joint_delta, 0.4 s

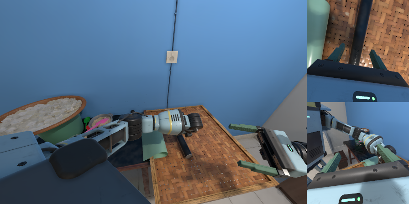R joints 64 23 -28 91 -58 82 -70, 465 -48 372, -32 95 -7, 93 32 20, 110. L joints 85 15 -76 65 -138 87 95, 633 164 100, 29 29 -91, 72 -70 1, 76. Torso joints 459. Camera 152 52 655, 67 49 -55, 59 -81 0

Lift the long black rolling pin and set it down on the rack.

L477479491411488427471499
